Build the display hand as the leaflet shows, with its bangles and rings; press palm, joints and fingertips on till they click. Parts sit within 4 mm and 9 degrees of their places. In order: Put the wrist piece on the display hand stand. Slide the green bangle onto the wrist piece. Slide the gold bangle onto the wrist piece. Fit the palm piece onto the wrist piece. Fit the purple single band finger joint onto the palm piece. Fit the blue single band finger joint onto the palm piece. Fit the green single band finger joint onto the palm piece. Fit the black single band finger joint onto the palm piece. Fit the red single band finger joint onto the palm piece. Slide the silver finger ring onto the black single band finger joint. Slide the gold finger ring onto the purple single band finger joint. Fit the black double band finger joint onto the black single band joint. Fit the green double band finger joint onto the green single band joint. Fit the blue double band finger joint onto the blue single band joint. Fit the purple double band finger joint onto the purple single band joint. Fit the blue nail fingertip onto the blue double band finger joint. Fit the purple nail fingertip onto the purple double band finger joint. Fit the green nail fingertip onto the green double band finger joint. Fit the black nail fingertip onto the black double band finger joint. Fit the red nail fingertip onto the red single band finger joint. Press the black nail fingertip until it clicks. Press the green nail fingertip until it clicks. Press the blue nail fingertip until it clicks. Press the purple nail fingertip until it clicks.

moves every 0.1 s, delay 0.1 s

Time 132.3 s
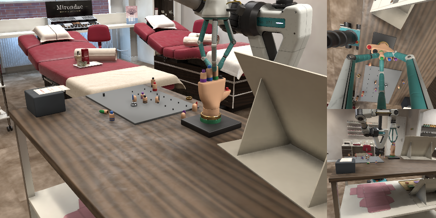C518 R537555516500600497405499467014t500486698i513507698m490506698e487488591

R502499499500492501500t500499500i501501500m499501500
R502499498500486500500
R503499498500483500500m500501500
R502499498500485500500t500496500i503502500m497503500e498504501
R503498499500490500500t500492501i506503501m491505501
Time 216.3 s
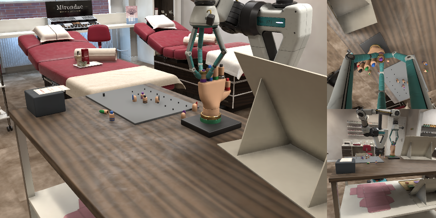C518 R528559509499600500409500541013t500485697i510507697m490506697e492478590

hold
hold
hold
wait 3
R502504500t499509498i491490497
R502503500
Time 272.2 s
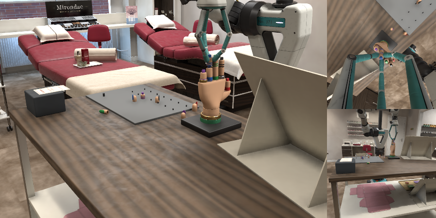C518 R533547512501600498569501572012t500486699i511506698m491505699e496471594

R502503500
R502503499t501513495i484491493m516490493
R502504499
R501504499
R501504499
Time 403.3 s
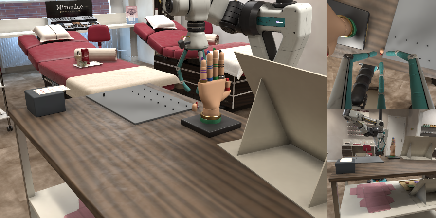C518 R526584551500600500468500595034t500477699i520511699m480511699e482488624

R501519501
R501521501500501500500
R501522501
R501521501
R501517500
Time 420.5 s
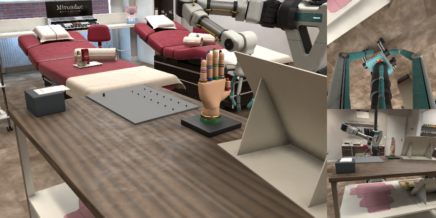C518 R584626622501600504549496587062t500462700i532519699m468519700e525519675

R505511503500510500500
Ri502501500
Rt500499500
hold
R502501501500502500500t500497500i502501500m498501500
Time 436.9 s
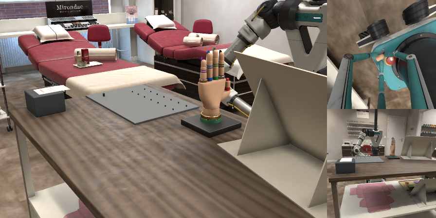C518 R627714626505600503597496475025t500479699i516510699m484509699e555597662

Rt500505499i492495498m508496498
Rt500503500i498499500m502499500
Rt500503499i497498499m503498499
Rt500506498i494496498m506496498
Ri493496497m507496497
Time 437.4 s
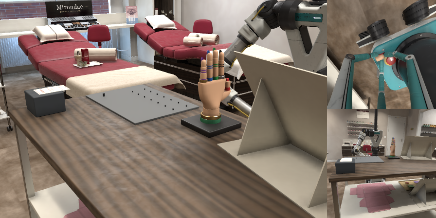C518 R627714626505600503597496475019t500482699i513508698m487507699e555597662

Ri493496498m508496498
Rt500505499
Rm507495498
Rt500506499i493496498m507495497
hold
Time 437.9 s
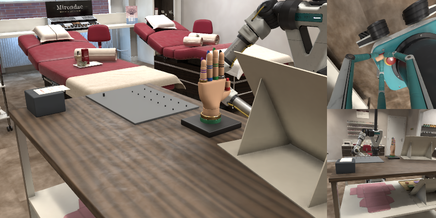C518 R627714626505600503597496475017t500483699i512507698m488507699e555597662

Ri492496497m508495497
hold
hold
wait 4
R501498500
R501497500
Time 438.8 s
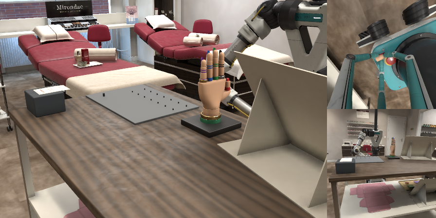C518 R627714626505600503597496475017t500483699i512507698m488507698e555597662

R501495500
R500494500
R500493500
R501494499
R501495500
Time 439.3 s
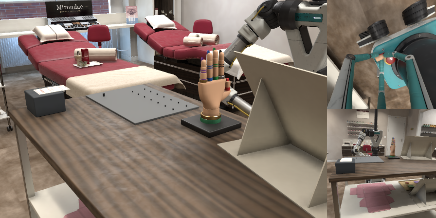C518 R627712626505600503597496475017t500483699i512507698m488507698e555597663

R501496500
hold
hold
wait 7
Rm507494497
hold
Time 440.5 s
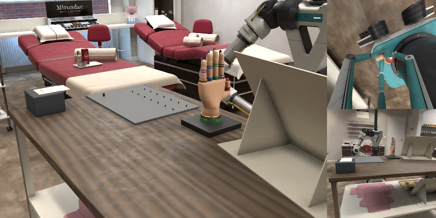C518 R627711626505600503597496475017t500483699i512507698m488507698e554596663

hold
hold
hold
hold
hold
hold
hold
hold
hold
hold
hold
Ri494497498m508495497
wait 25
R500497500
R500493500e496496498
R498489500500499500500
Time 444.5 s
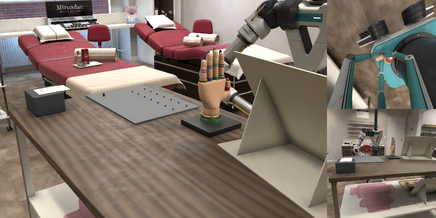C518 R627711626505600503597496475017t500483699i512507698m488507698e554596663

R497486500
R495482501501498500500
R494478501500498500500
R492475501500497500500
R491472500500495500500e484482503
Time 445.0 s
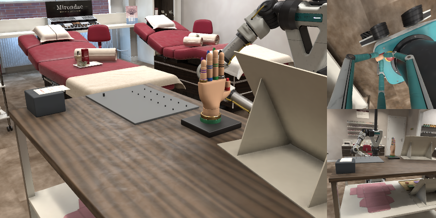C518 R625703627505600503597495478017t500483699i512507698m488507698e550592664

R486469499500493500500
R482467498499490500500
R477465499498487500500e475468504
R473464499498484500500
R470463498498482501500
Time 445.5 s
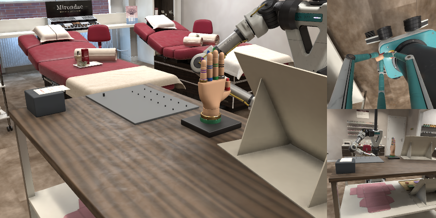C518 R617689626505600502600495492017t500483699i512507698m488507698e540580665

R469464496498480501500
R469465495498479502500e478457504
R470465494498478502500
R471465492498478502500
R472464490498478502500e483457503
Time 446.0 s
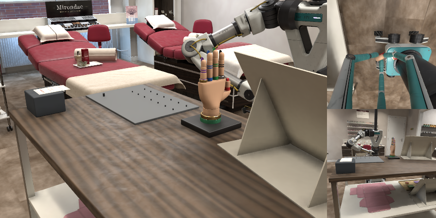C518 R603674624503600499597497524017t500483699i512507698m488507698e531562666

R474462488498478502500
R477460487498478503500e487456498
R479460487499478503500
R480461487500478504500
R481463486501478504500
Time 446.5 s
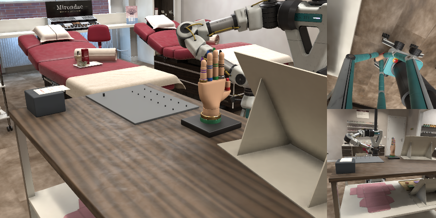C518 R591657618500600497584502555017t500483699i512507698m488507698e525543665

R481464487501478504500e495461495
R481464487501478504500
R481463487502478505500
R482463486502478505500t500507498i495496499m509494497
R482463486502478505500e502463497
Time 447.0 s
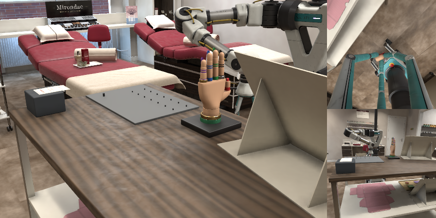C518 R582640612494600497560505580017t500483699i512507698m488507698e524526662

R482463486503479505500
R482463486503479506500
R482463484503479506500
R481463483504479506500i493498498m508494496
R481462483504479506500e507466498
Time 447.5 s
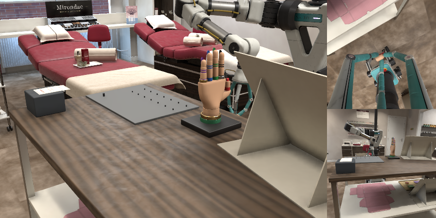C518 R573624606487599498530506595016t500483699i512506699m489507699e525511661

R483463483504480506500
R489473489503486505500
hold
R500496499
hold
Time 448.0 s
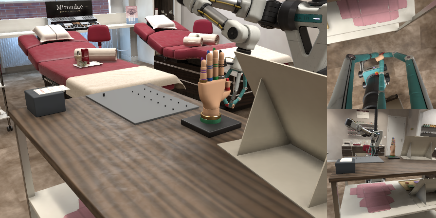C518 R567613601480598499507503600016t500483699i512507699m489507698e527502659

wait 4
R502499499m507493497
hold
hold
hold
R496485495501493502500
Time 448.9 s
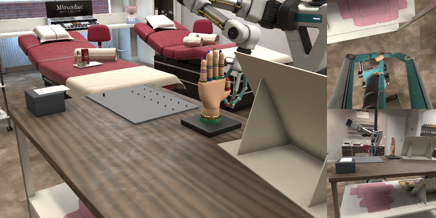C518 R567613600480598499508503600016t500483699i512507699m488507698e527502659

R491471489503485505500
R487460483504480507500
R487459481505479508500
R486459480506480508500e510472495
R486459480506481509500
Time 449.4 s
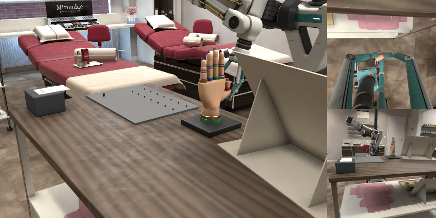C518 R561599594473596498484498599016t500483699i512507699m488507698e530492657

R486461479506482511500
R486465478506482512500
R483471475507483514500t500506498i493496497
R481476472507485516500e513480473
R479483471506488518500
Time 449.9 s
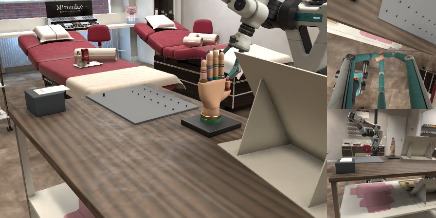C518 R553584585457590497459483590016t500483699i511507699m488507698e536481649

R479490471505491520500
R479495473504493521500
R481497474503494522500e519492453
R482499476503496522500
R483501477502497522500
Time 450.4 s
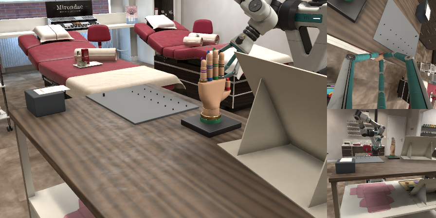C518 R542579572432573496456464582016t500483699i511507698m488506698e545476628

R484502479502498522500
R486502482501498522500
R488502486500499521500
R489503489499499520500
R490506492499499518500
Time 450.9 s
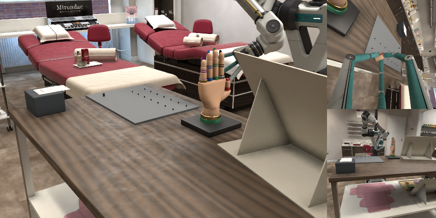C518 R533579563412547495469450581016t500483699i511507698m488506698e554480608

R491509494499499517500
R492511495500500515500
R493512496500500514500
R493515497499500513500
R495517498499500511500
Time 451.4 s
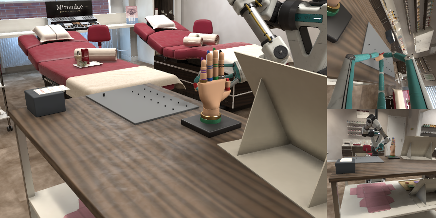C518 R528582561403525494481445581016t500483699i511507698m488506698e560491594

R497519499500500508500
R499518500500500505500
R500517501500500503500
R501514500i495497498m508495497
R500511500
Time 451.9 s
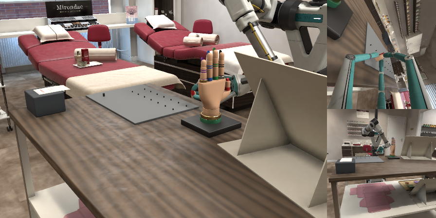C518 R526590560401515494487444582016t500483699i511507698m488506698e562501588

R500508500
hold
hold
hold
R502499500
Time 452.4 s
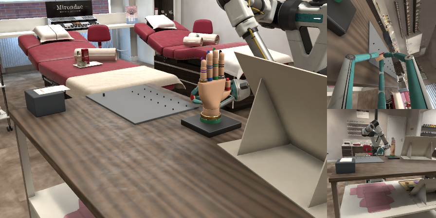C518 R526593560401515494487444582016t500483699i511507698m489507698e562503588

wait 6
R502500499
R502502498
R503504497
R503504496i494498498m508493497
R503504497
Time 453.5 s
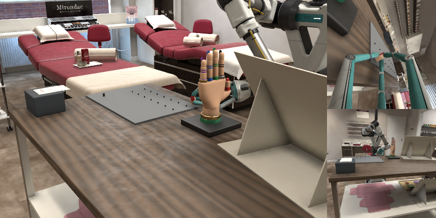C518 R526594560401515494487444581016t500483699i511507698m489507698e562505587

R502503498
R501502500
R501502500
hold
hold
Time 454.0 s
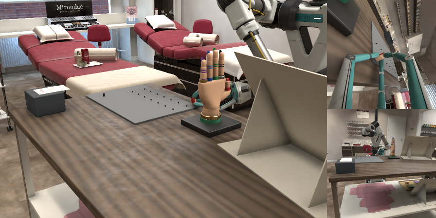C518 R527596559401515494487444582016t500484699i511507698m488507698e562506587

hold
R501501500
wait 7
Rt500503499i497498499m505496498
R502499500t500501500i499500500m501500500
Rt500499500i501500500m499500500
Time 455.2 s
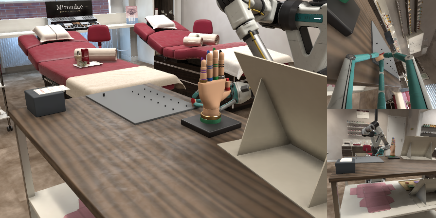C518 R526596559401516494486445582016t500484699i511507698m488507699e562506587

R502498500
R502498501t500499500i501500500m499500500
R502498500i499500500m501499500
R501497500t500495500i505503500m495502500
R501497500t500496500i504502500m496502500
R501497500t500490500i509504500m492505500
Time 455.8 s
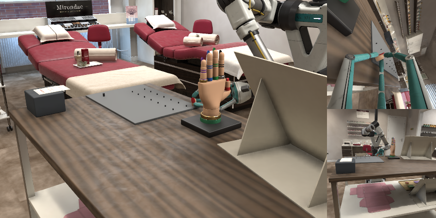C518 R527595559401515494487444582024t500479699i515509699m485509699e562505587

R502497500t500491500
Ri505503501
hold
Rt500499501m499500501
Rt500500501
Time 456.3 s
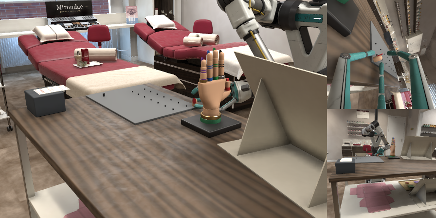C518 R527595559401515494487444582042t500470700i523513700m477513700e562505587

Rt500501501
Rt500502500
Rt500502500
Rt500503500
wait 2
R501495500
R501492500
R501486500500500499500
R502482500500500497500
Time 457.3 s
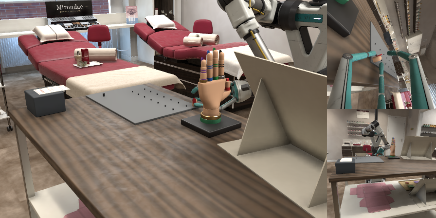C518 R527593559401515494487444582040t500474700i523513700m477513700e562503587

R502478500500500495500
R501476500500500492500
R500478500498501489500
R500481501497501486500t500501500i500499500m501500500
R500484501496501484500
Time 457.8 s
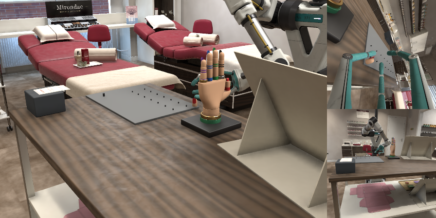C518 R527585559404526494481446582040t500474700i523513700m477513700e558490597

R500485500495502482500i499499500
R500485500494503481500
R499486499494504480500t500501500m501499500
R499489499494504479500i499500500e478486547
R498492499494504478500
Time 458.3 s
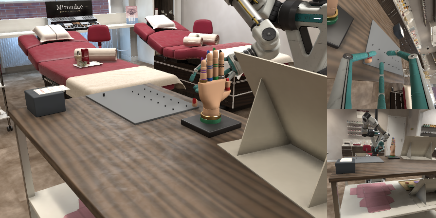C518 R527581560415552495471460587037t500475700i522512700m479512700e548481616

R498494500494505478500
R497495500494505479500t500501500m501500500
R497496500495506479500
R497496499495506479500
R497496499495507478500
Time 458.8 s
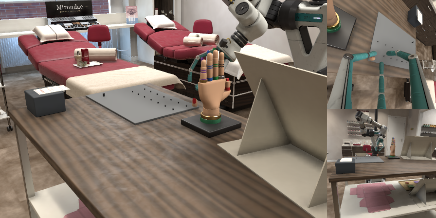C518 R527580560436577496468477592035t500476700i521512700m480512700e539482634

R496496500496507479500t500501500i499499500
R496496500497507479500
R496498499497507480500
R496498499497507481500
R496499500498506482500i499500500m501499500
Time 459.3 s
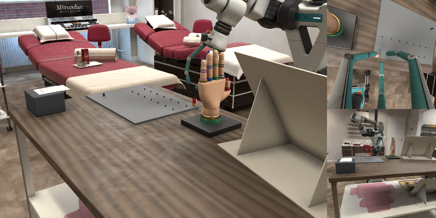C518 R527580559464593498473492596034t500477700i520511700m480512700e533489645

R497499500499505483500
R497500500500505484500
R498503499500505485500
R499507499500504486500t500501500
R499513500500503488500
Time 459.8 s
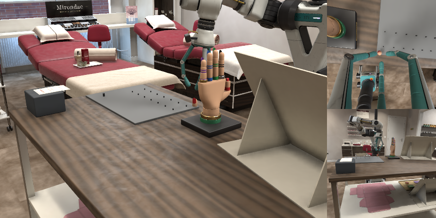C518 R526581559489599499480499598032t500477700i519511699m481511700e530496648

R499518500500502490500
R501521500500502493500e495515499
R502521499
R502520499
R501518499
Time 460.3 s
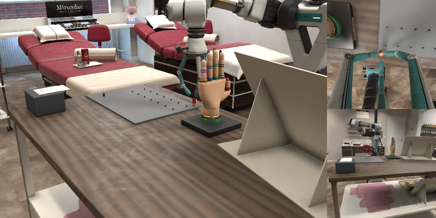C518 R527590559501600500483500599032t500478700i519511699m481511700e528502647

R501515500
R501512500
R502509500
R501507500
hold
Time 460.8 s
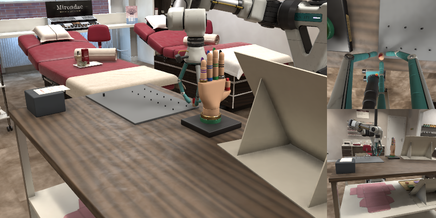C518 R527597559501600500483500599032t500478700i519511699m481511700e527505647

hold
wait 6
Rt500501500i498499500m502499500
Rt500505499i495497499m505497499
Rt500502500i499499500m502499500
Rt500502499i499499499m502499499
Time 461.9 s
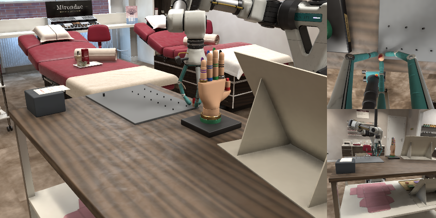C518 R526597559501600500483501599025t500481699i516510699m484509699e527506647

Rt500505498i494496498m507496498
Rt500503500i497498500m502499500
Rt500502500i498499500m502499500
Rt500505499i494497498m506496498
Rt500509497i490494496m511494496
hold
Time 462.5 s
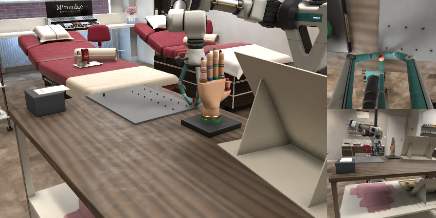C518 R526597559501600500483501599015t500486698i512507698m489507698e527506647

hold
Ri491494497
hold
hold
hold
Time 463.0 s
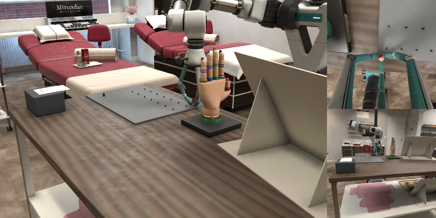C518 R526597559501600500483501599014t500486698i512507698m489507698e527506647

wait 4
R502498499
R502496499
R502495499
R501493500
R501494500
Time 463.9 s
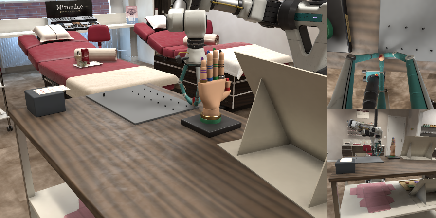C518 R527597559501600500483501599014t500486698i512507698m489507698e527505647

R501494500
R502495500
hold
R502497500
R501498500
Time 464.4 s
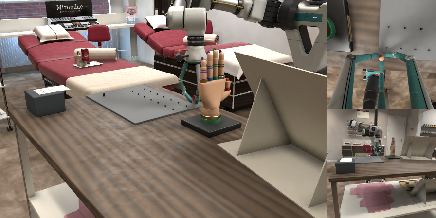C518 R527595559501600500483501599014t500486698i512507698m489507698e527504647

hold
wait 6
Rm508494497
hold
R501496500
R501493500500501500500
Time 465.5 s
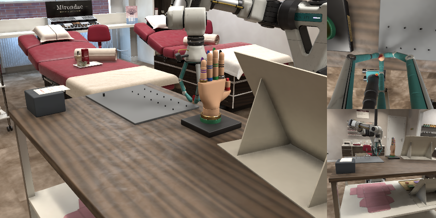C518 R527595559501600500483500599014t500486698i512507698m489506698e527504647

R502487500500503500500
R502482500500505500500
R502477500500507500500
R502474499500509500500
R503474498500512500500
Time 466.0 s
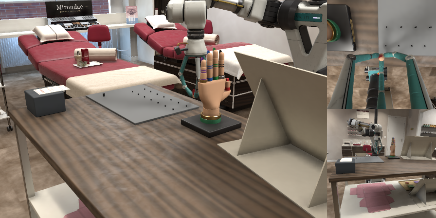C518 R527587559501600499491501600014t500486698i512507698m489506698e528501648

R503475497500514500500
R505477497501517500500e505486497
R505478496501520500500
R506481495501522500500
R506482494501522501500i492493497m508495497
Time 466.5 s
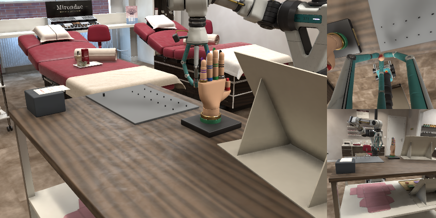C518 R528577557501600500519500598014t500486698i512507698m489506698e530495646

R507485493501522501500
R508487492501522501500
R509488492500523500500
R510488492500523500500
R510489492500523500500
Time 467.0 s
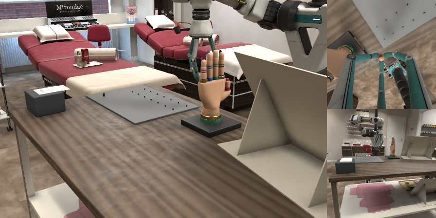C518 R531572554500600500551500586014t500486698i513507698m489506698e533491643

R510490491501522501500
R510490491501522501500
R511489491500522501500
R511489491500523500500
R511490491500523500500e506491490
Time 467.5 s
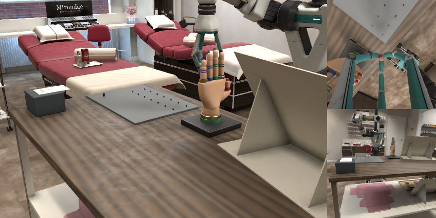C518 R535567550500600501578500563014t500486698i513506698m490506698e535487639

R511489490501522500500
R511488490501522501500
R511488490500522501500i490494496
R510488490500523501500
R511487490500523501500
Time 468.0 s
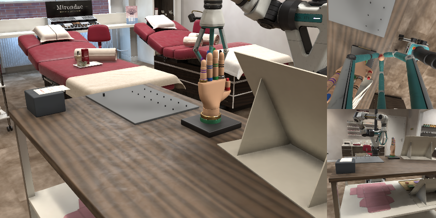C518 R539563546500600502595500532014t500486698i512507698m490506698e539482634

R513486490501523501500
R513485490501522501500
R512486490501522501500
R511487490500521501500
R512488489500520501500
